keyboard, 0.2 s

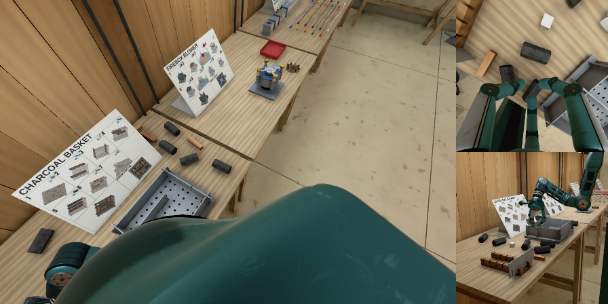R -379 696 -58, -9 100 -2, 40 5 92, 28, tips 0 -22 153, 19 11 152, -19 11 152. Base. Camera 850, 0 86 52, 100 0 0

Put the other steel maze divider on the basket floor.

> a6 s24 q7 j2
